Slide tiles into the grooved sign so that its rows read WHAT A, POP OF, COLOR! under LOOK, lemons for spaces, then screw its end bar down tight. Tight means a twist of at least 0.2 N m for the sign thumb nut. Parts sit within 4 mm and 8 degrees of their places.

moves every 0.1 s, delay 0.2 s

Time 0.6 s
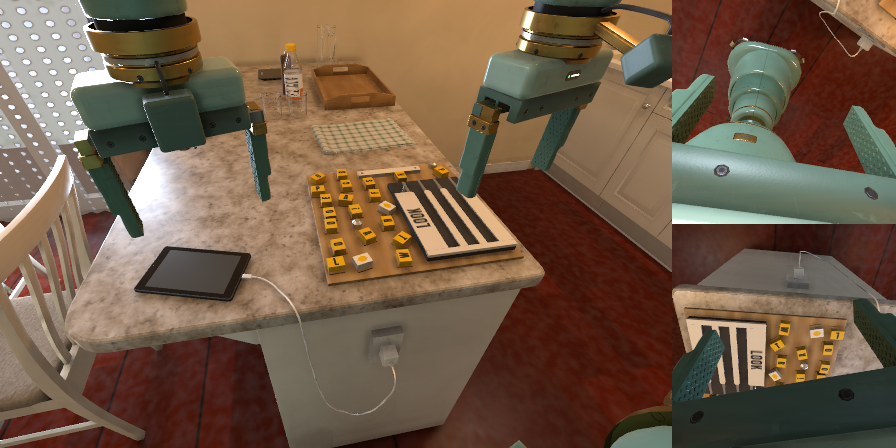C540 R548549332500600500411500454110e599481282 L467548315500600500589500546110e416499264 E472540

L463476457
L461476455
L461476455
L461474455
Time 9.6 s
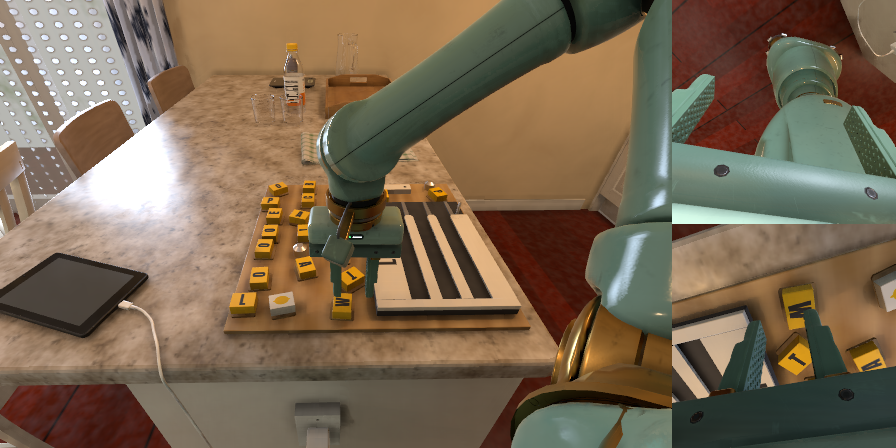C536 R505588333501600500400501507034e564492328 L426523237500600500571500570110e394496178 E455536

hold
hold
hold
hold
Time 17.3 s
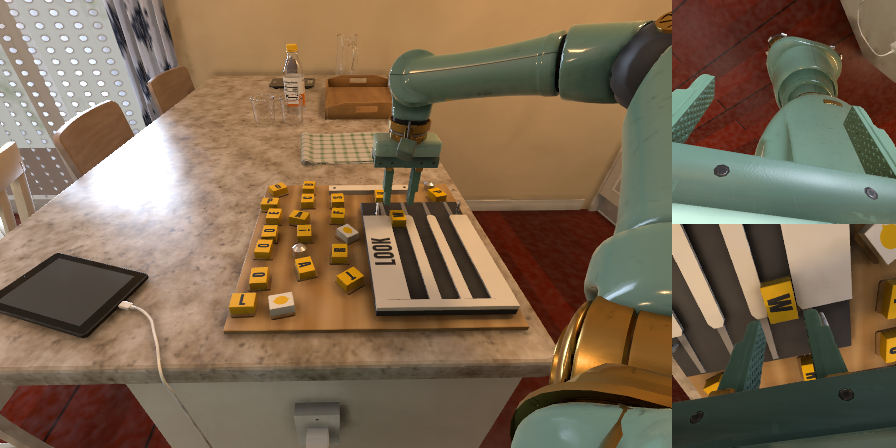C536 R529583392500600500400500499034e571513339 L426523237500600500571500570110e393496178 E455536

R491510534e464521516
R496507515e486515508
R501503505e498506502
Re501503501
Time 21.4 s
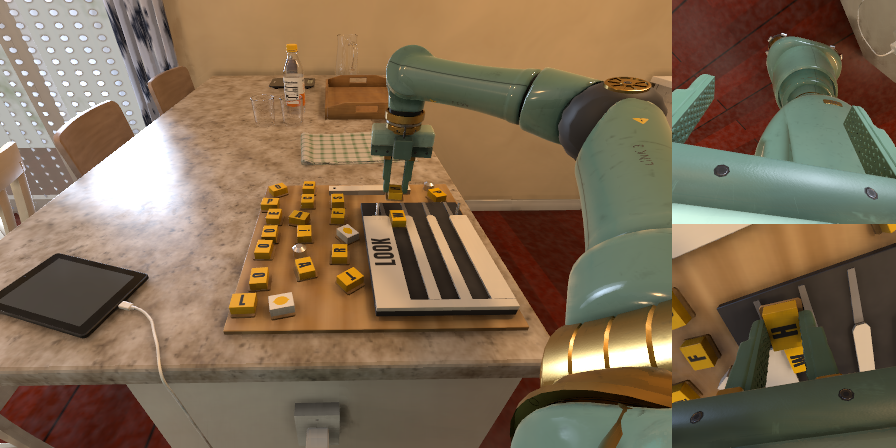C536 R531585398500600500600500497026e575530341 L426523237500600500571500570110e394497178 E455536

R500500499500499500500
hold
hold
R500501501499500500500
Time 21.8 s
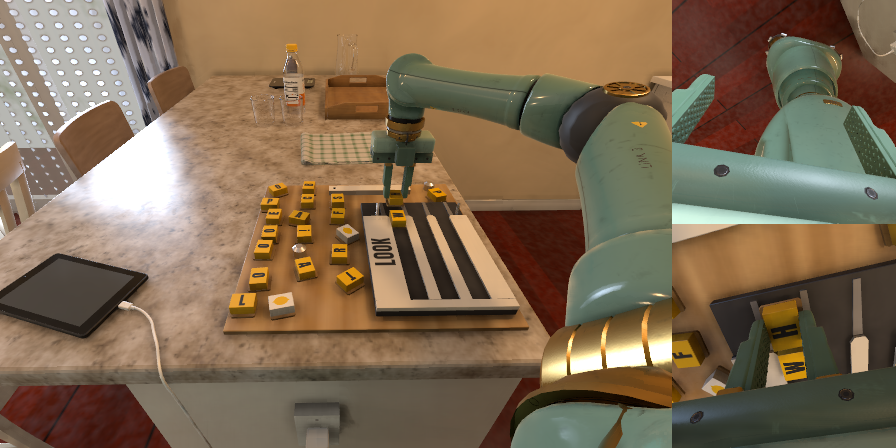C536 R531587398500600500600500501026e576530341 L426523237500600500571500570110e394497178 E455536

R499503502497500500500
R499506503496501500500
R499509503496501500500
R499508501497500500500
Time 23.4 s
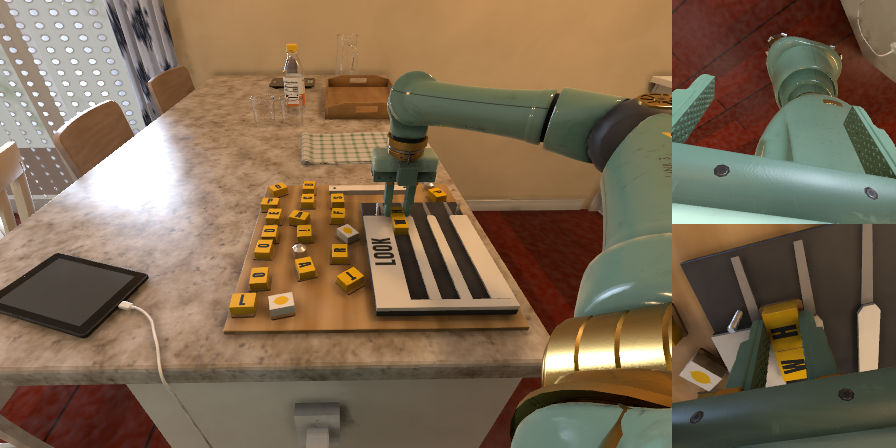C536 R530591386500600500600500501026e585533337 L426523237500600500571500570110e394496178 E455536

R500500498
hold
hold
R500500500500500500514
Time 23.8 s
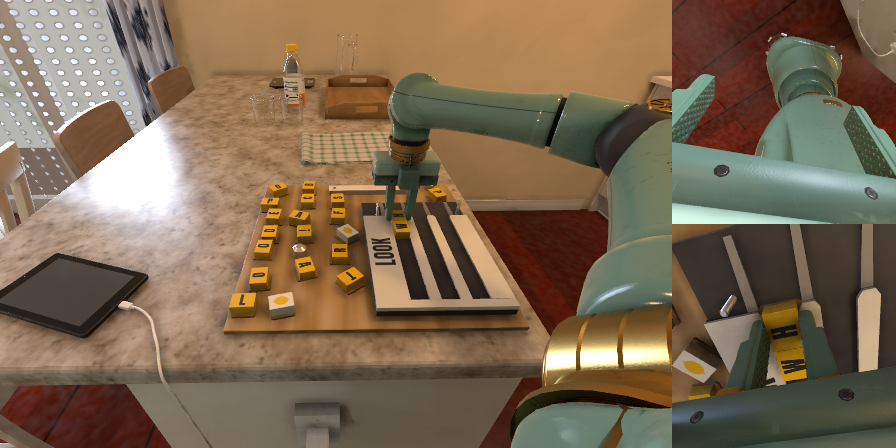C536 R530591384500600500600500501026e585533336 L426523237500600500571500570110e394496178 E455536

R500500500500500500508
hold
hold
R500498499
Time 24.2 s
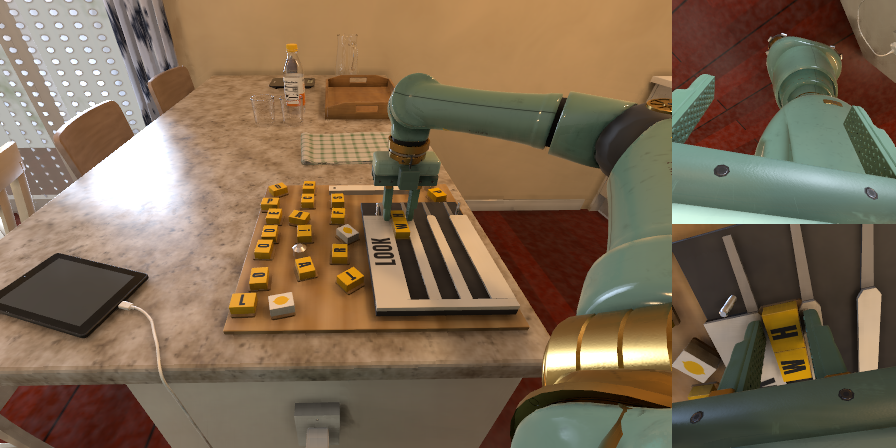C536 R530591384500600500600500501034e585533336 L426523237500600500571500570110e394496178 E455536

R500493499500501500500
R498488500500503500500
R491483501500511500500
R482482501500521500500
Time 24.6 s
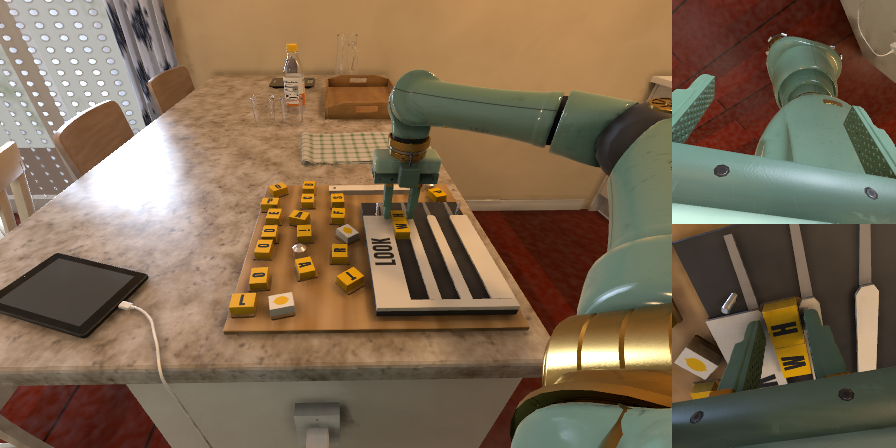C536 R530589384500600500600500499034e585532337 L426523237500600500571500570110e394496178 E455536

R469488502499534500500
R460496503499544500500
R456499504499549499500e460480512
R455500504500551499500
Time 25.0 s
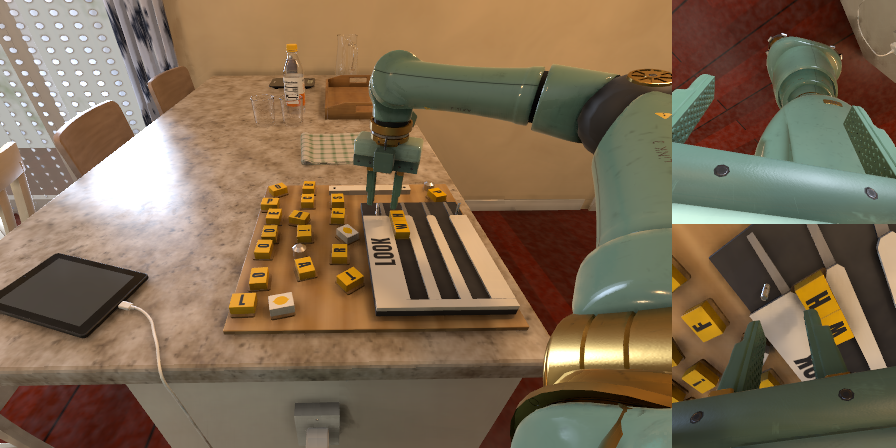C536 R517584385500600500588500452034e574524341 L426523237500600500571500570110e394496178 E455536

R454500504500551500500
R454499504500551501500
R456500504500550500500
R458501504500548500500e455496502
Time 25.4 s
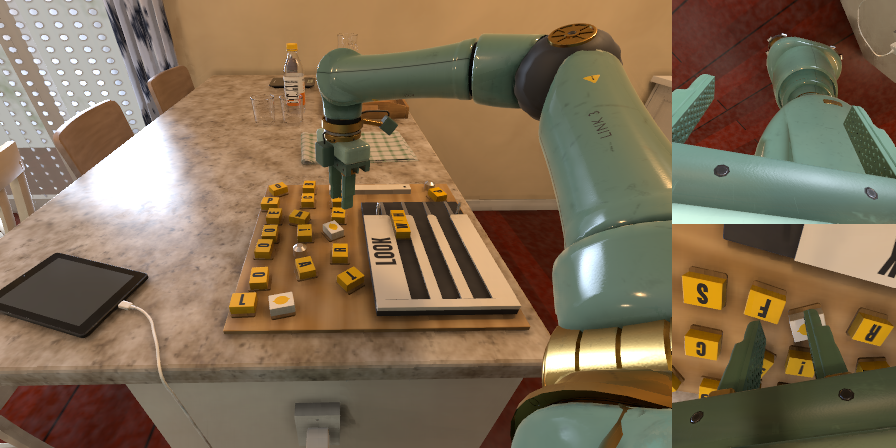C536 R500583387500600500539499408034e559517343 L426523237500600500571500570110e394496178 E455536

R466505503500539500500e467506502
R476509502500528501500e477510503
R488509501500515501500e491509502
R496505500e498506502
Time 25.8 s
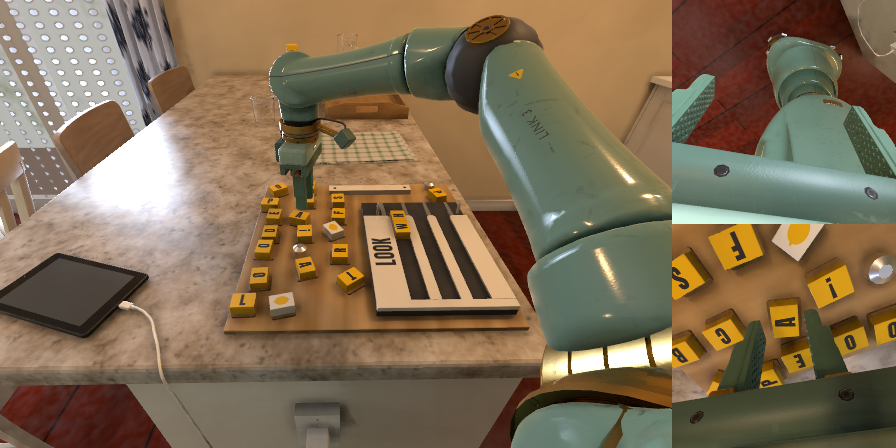C536 R482586389500600499471500404034e538516345 L426523237500600500571500570110e394496178 E455536

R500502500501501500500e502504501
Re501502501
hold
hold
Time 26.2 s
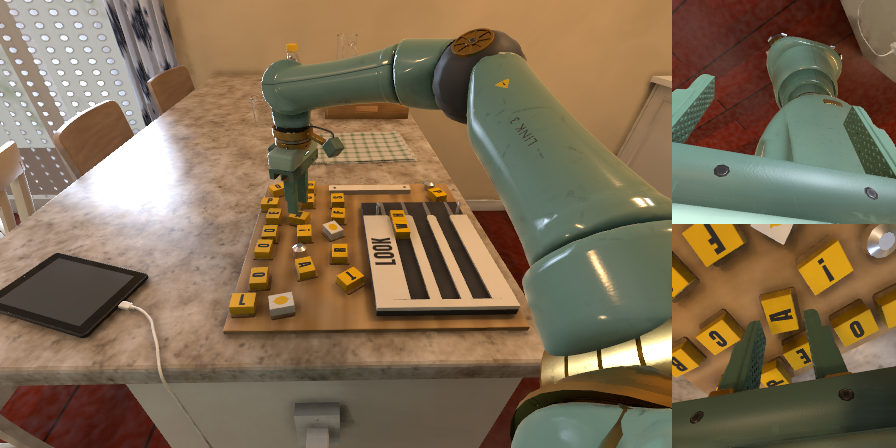C536 R481587389500600500467500406034e537518345 L426523237500600500571500570110e394496178 E455536

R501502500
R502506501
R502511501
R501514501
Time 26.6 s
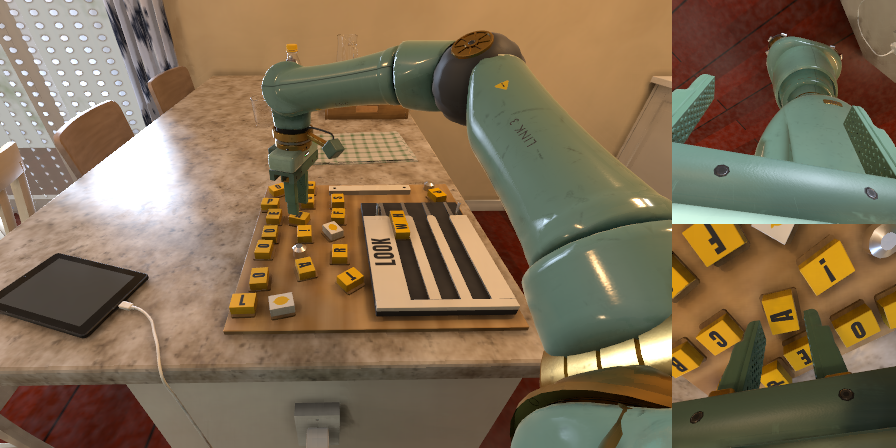C536 R481588389500600500467500406034e537519345 L426523237500600500571500570110e394496178 E455536

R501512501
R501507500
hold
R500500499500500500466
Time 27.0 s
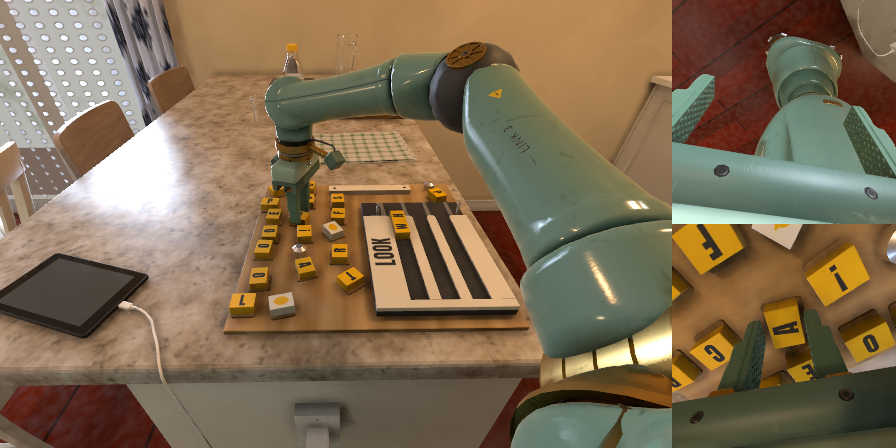C536 R482594390500600500467500406034e537521346 L426523237500600500571500570110e394496178 E455536

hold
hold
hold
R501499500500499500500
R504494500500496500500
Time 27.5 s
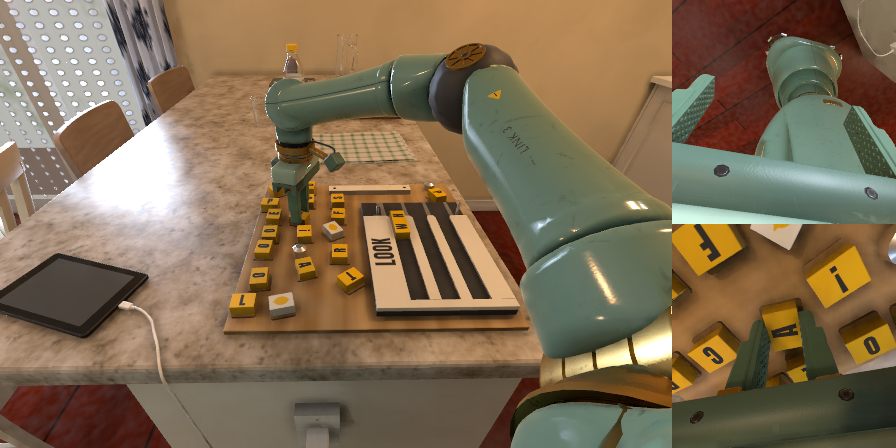C536 R482594390500600500467500406026e537521346 L426523237500600500571500570110e394496178 E455536

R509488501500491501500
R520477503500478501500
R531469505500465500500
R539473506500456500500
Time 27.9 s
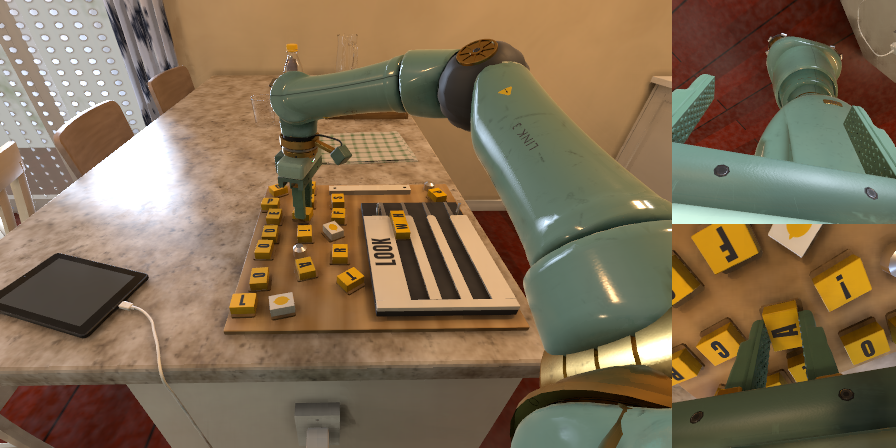C536 R485591390500600500478500403026e540520346 L426523237500600500571500570110e394496178 E455536

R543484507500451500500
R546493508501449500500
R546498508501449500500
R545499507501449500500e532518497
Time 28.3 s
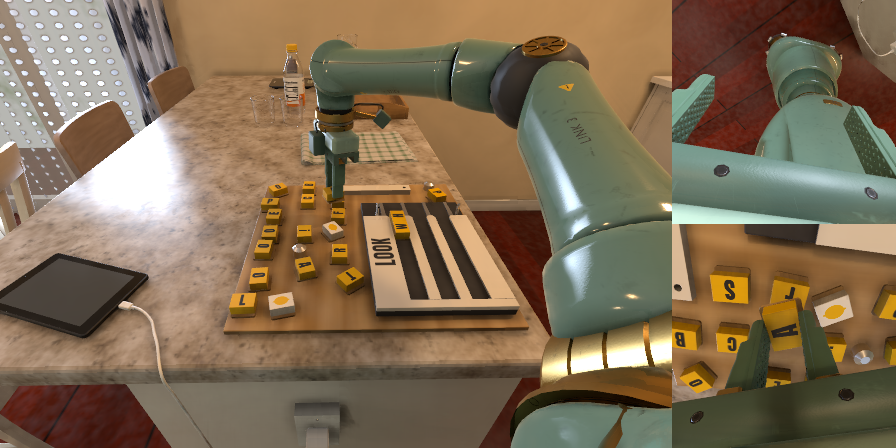C536 R504581394499600500553500415026e559521345 L426523237500600500571500570110e394496178 E455536

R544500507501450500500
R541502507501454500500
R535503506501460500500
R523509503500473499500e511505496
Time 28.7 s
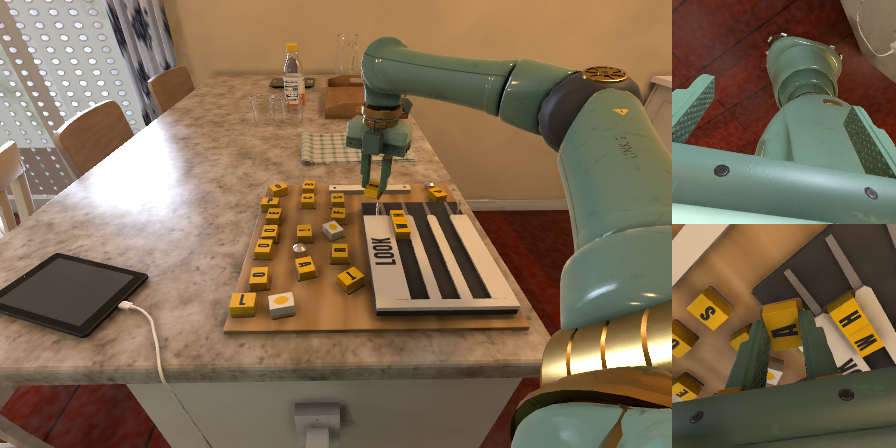C536 R524581397499600500597501474026e572528342 L426523237500600500571500570110e394496178 E455536

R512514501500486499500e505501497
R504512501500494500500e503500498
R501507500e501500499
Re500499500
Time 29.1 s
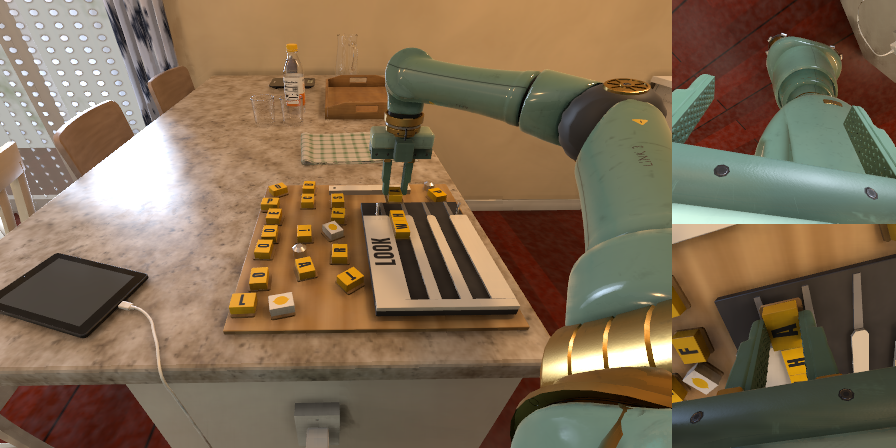C536 R530586398500600499600500501026e575529341 L426523237500600500571500570110e394496178 E455536

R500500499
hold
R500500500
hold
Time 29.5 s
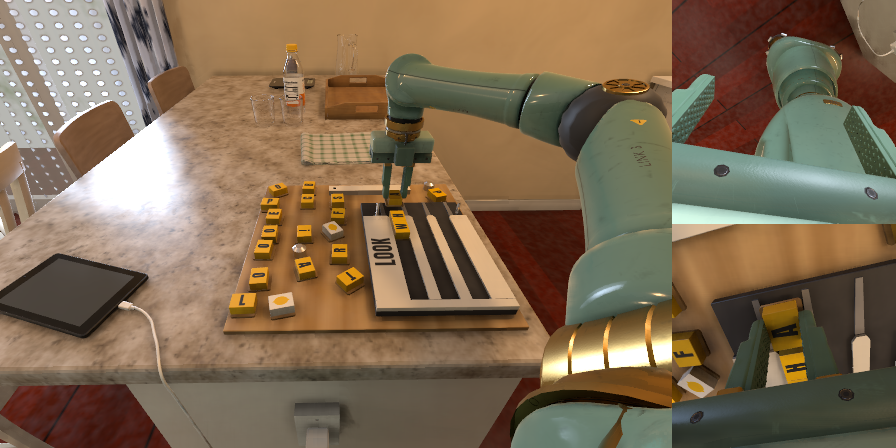C536 R530587398500600499600500502026e575529341 L426523237500600500571500570110e394496178 E455536

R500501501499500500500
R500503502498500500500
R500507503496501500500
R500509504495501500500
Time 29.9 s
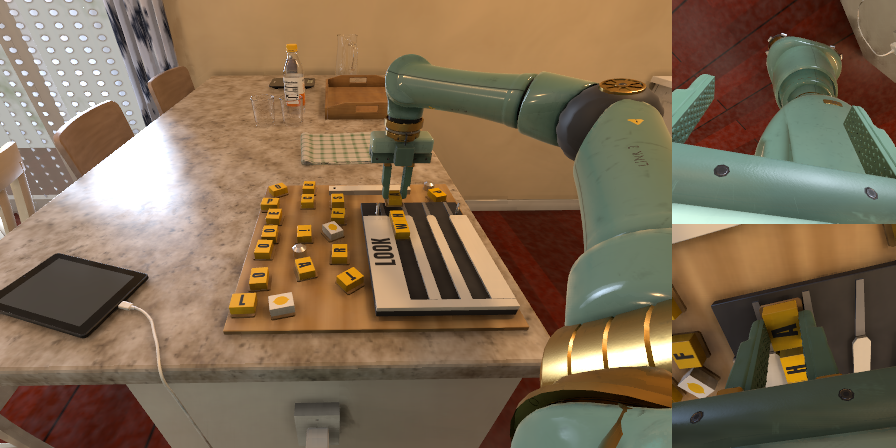C536 R530588398500600498600500501026e574529342 L426523237500600500571500570110e394496178 E455536

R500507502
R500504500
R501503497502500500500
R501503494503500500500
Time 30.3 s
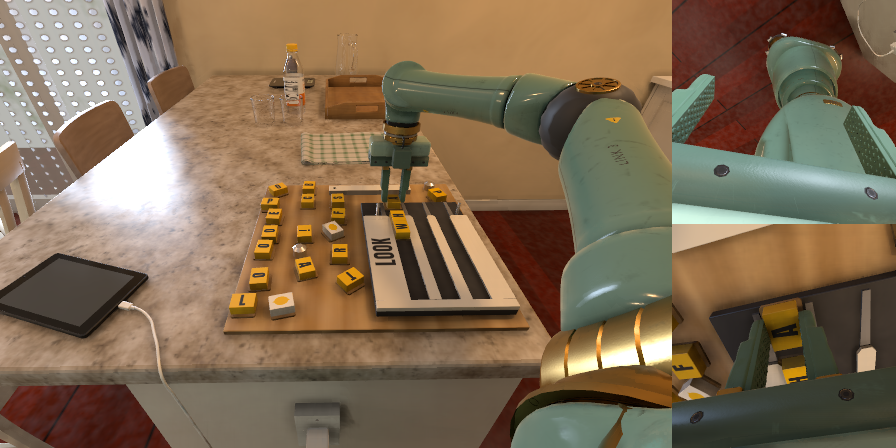C536 R530590400500600494600500501026e571530343 L426523237500600500571500570110e394496178 E455536

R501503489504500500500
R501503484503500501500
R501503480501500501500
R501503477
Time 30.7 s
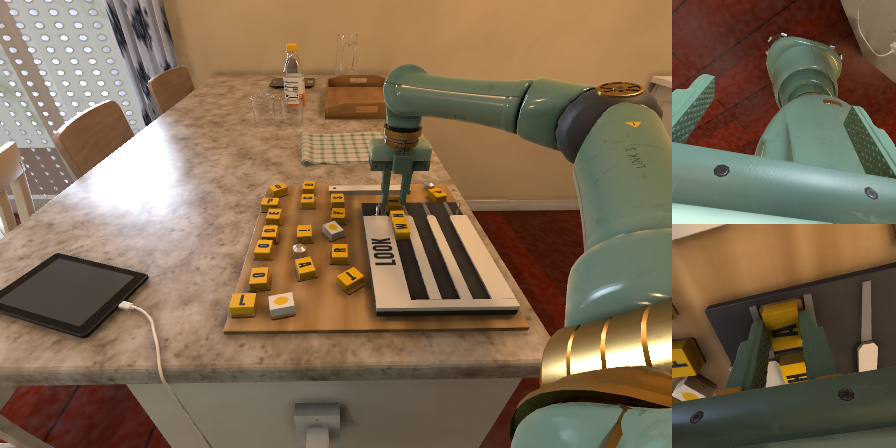C536 R530591397500600499600500501026e575530341 L426523237500600500571500570110e394496178 E455536

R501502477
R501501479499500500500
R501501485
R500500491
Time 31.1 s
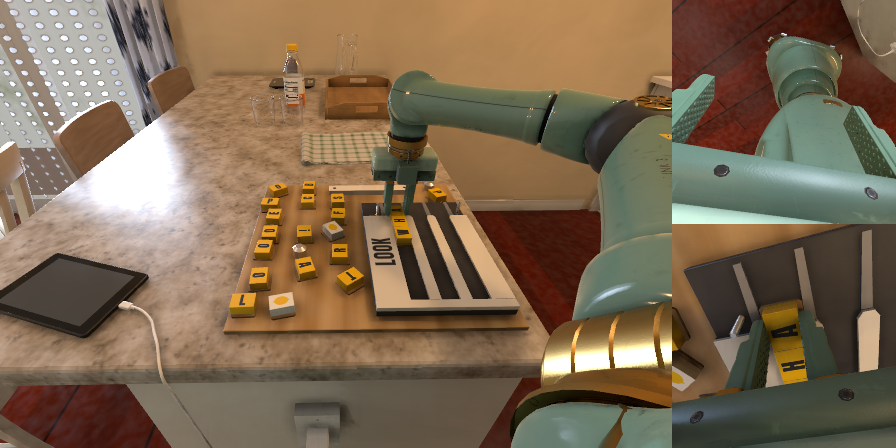C536 R530591388500600501600500501026e583533338 L426523237500600500571500570110e394496178 E455536

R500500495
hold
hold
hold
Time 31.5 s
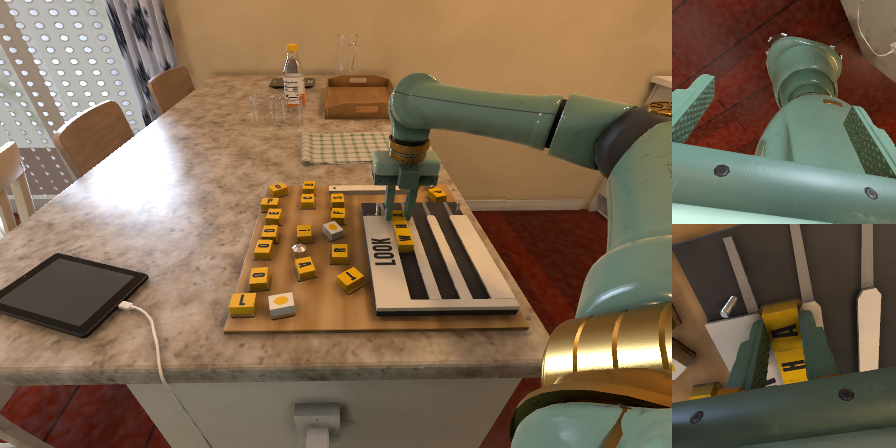C536 R530591384500600500600500501026e585534336 L426523237500600500571500570110e394496178 E455536

hold
R500500500500500500514
R500500500500500500508
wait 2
R501496499
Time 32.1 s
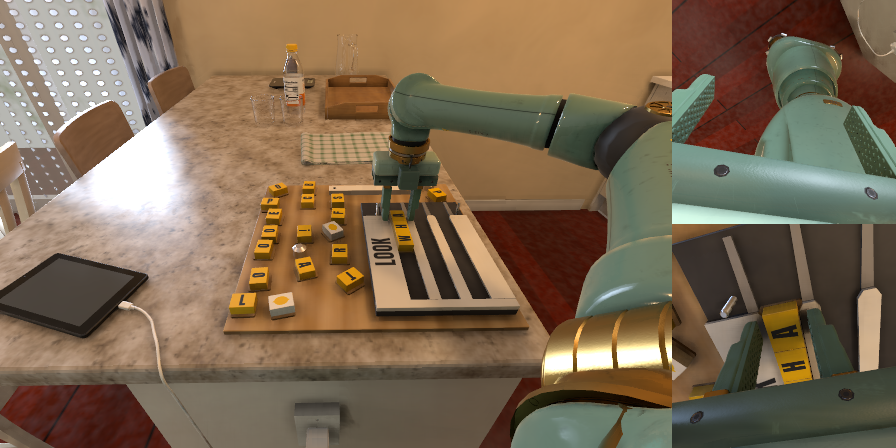C536 R530591384500600500600500501034e585534336 L426523237500600500571500570110e394496178 E455536

R501491499
R498486496500502500500
R494482491500506499500
R487484479500514499500
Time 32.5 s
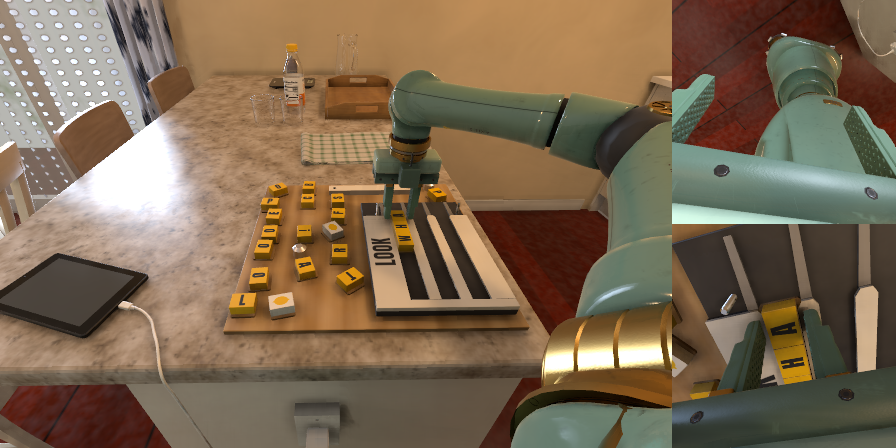C536 R530590384500600500600500501034e585534336 L426523237500600500571500570110e394496178 E455536

R477491464500525500500
R471498454499532500500
R469500450499534500500
R468503450499534500500e490491505
